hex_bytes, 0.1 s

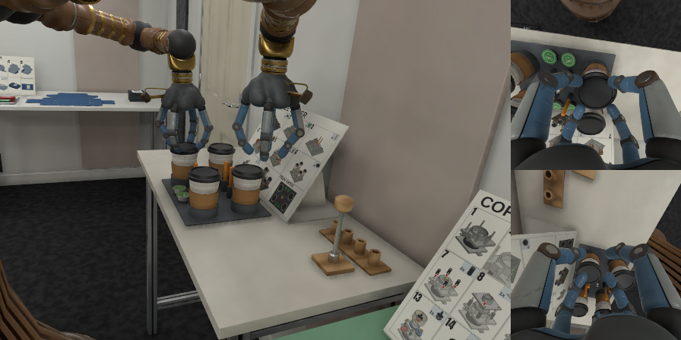R 47 244 865, 0 100 0, -99 0 10, 57, tips 0 -38 179, 39 0 179, 0 38 179, -39 0 179. L -188 310 1098, 5 100 3, -97 5 24, 70, tips 0 44 178, 46 -1 179, 0 -46 179, -46 1 179. Base. Camera 453, 3 33 94, 100 -9 0

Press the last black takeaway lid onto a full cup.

800800800800800800B498008008008008008008008008008008008007F28028057DC80E801B79800800800800800800800800800800800800800800800
